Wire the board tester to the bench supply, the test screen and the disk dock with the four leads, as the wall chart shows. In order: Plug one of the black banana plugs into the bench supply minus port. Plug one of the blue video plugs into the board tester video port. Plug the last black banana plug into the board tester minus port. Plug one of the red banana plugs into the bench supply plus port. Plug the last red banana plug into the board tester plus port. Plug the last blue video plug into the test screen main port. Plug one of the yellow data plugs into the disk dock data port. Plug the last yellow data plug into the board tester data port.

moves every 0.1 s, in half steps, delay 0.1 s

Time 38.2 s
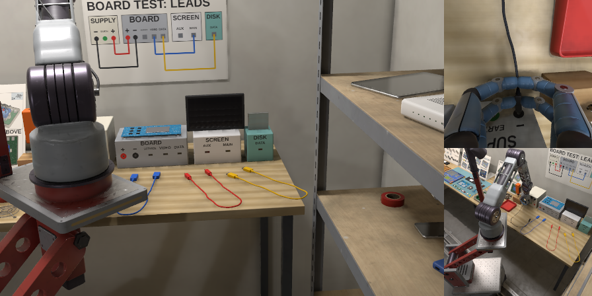C519 R373654646490599499401489493000t518495628i518505628m482511630r482489631e393512598

Rt500513490i500480484m500475482
R501500502
R501500504
R500500508
R500500510
R501498513
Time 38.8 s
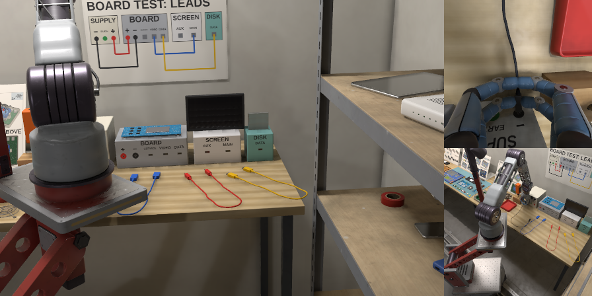C519 R373655646490599499401490493000t518495628i518505628m482512630r482489630e393512599

R501498515
R500500516
R500500518502502500500
R500498518
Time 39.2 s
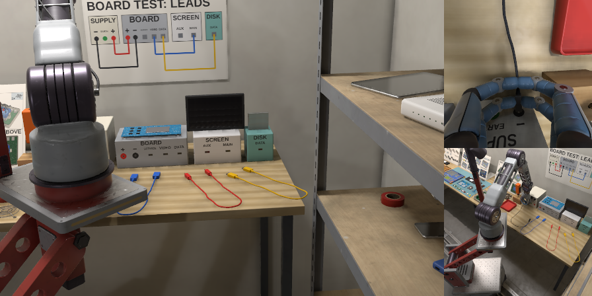C519 R373655647490599499401490493000t518495628i518505628m482512630r482489630e393513599

hold
hold
R501498504
R500498500
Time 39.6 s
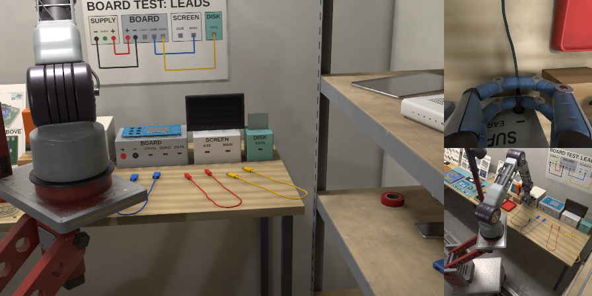C519 R373654648490599499401489493000t518495628i518505628m482512630r482489630e393513599

R500500498
R501500496
hold
hold
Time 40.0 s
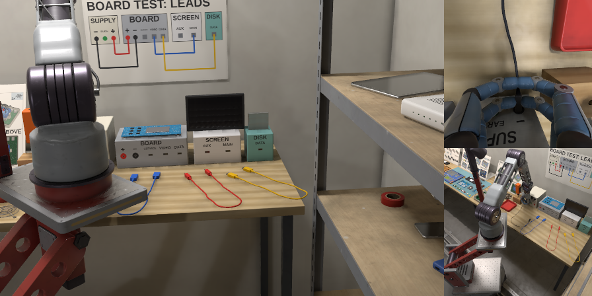C519 R373654648489599500401489493000t518495628i518505628m482512630r482489630e393513599

Ri500479484m500474481r500526481
hold
Rt500513490
hold
Rr500525482
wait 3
R500500500
R500500502t500513491i500480485m500475482
R499500504t500507495i500487491m500482488r500518488
Rt500495499i500502498m500496496r500503496
Rt500486503i500513502m500507500r500492500
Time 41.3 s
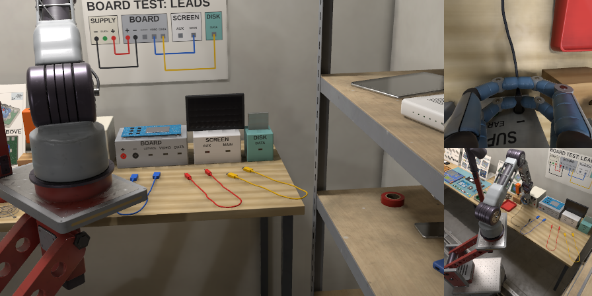C519 R373654648489599499401489493000t518495629i518505628m482511630r482489630e393513599

Rt500486504i500515503m500509501r500490501
Rt500491502i500512503m500510501r500490501
Rm500505501r500495501
Rt500499499m500501500r500499500
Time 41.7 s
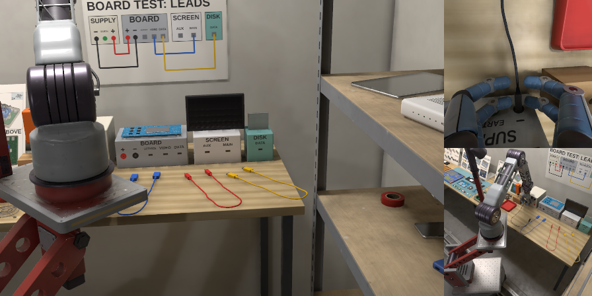C519 R373654649489599500401489493022t518481631i518519631m482520631r482480631e393513599

hold
Rr500501500
R500496498
R501478496
R507460496t500498500i500502500m500501500r500499500
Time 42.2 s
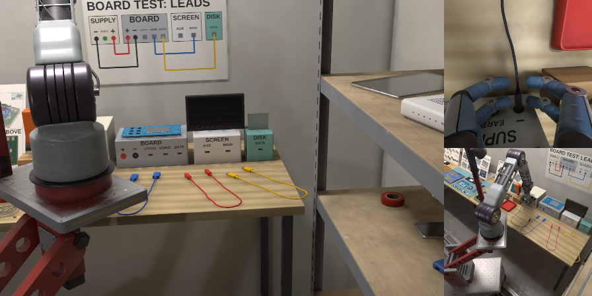C519 R373654648489599500401489493024t518480631i518520631m482520631r482480631e393511598

R537454490500500498500t500496500i500504500m500504500r500496500
R572460484i500504500
R596474478499500496500
R604486478499498496500m500501500
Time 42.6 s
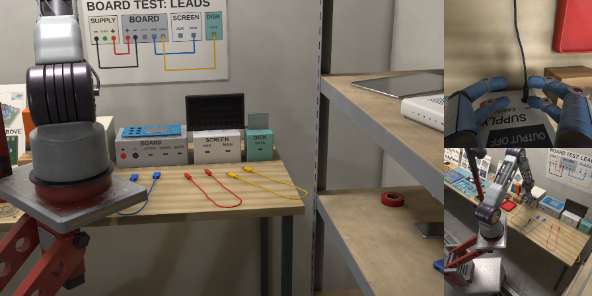C519 R383645646490600500401490493031t518476631i518523631m482524631r482477631e401503595

R608494477499498494500
R608496477
R606502478499500494500
R607508480499500494500
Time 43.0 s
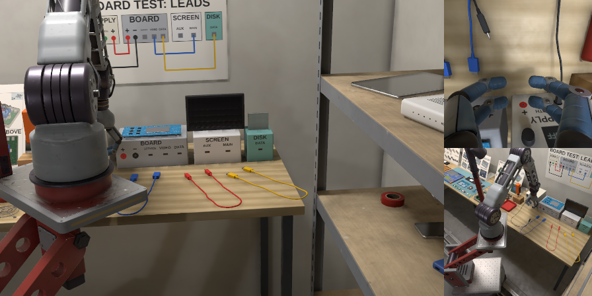C519 R405644641493600500401493492032t518476631i518524631m482524631r482476631e414500594

R607512480499498494500
R608512479
R606514476499500494500
R602516477501500494500
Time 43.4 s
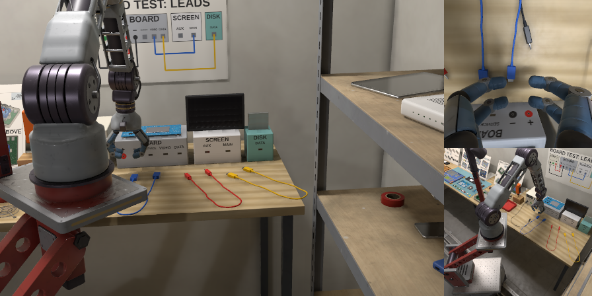C519 R427646637496600500400496492032t518476631i518524631m482524631r482476631e427500593

R582516483501500494500
R561512486
R530506493
R513502497
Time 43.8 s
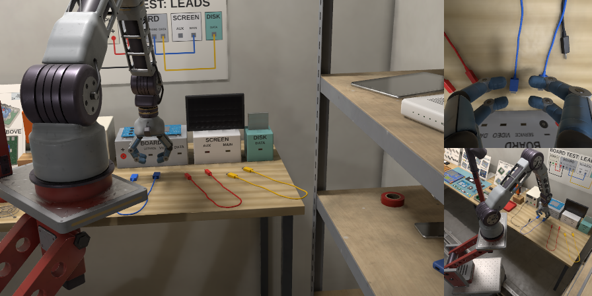C519 R443649634499600500400499492032t518476631i518524631m482524631r482476631e435501593

R500500500
hold
R498502500
R498514501500504500500
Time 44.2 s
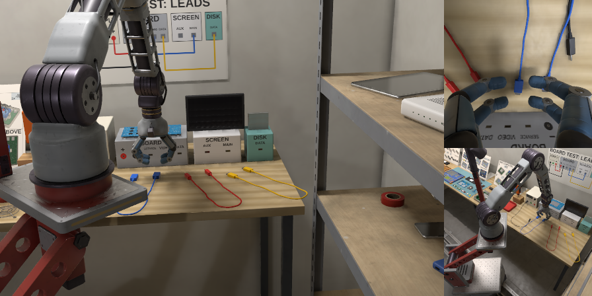C519 R444649634500600500400500492032t518476631i518524631m482524631r482476631e435501593

R498530501500510500500
R495552503500518500500
R493568502500522500500
R495564503500516500500
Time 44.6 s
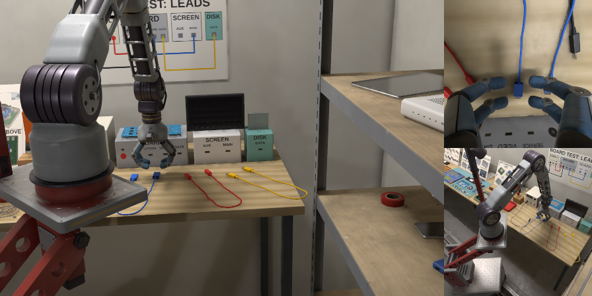C519 R443657634500600500400500501032t518476631i518524631m482524631r482476631e436509598

R498544500
R500520500
hold
hold
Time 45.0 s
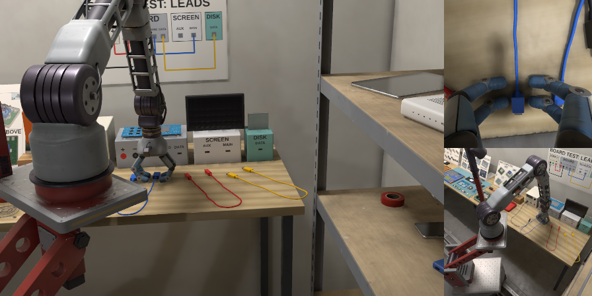C519 R442665634500600500400500506032t518476631i518524631m482524631r482476631e436514601

Rt500503500i500498500m500498500r500502500
Rt500506500i500495500m500494500r500505500
Rt500509500i500491500m500491500r500509500
Rt500510500i500489500m500489500r500511500
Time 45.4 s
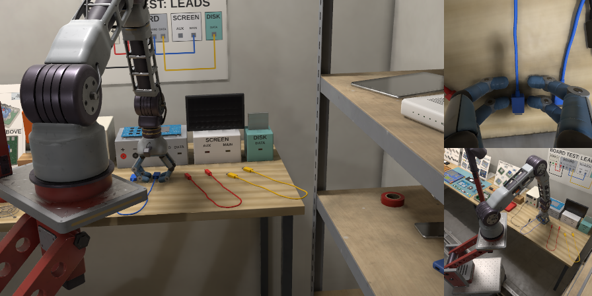C519 R442665635500600500400500505022t518482631i518520631m482519631r482480631e436514601

Rt500499499i500497498m500497498r500503498
Rt500502497i500491494m500490494r500509494
Rt500507494i500485489m500482488r500518488
Rt500513492i500481487m500477485r500523485
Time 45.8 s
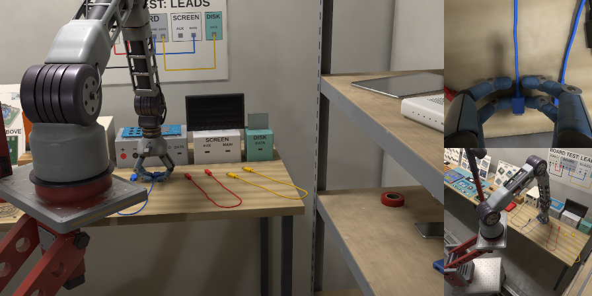C519 R442665635500600500400500505005t518487627i518508625m482516629r482484629e436514601

Rt500509494i500487492m500478485
Rt500505497i500492496
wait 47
R507498496
R514492491
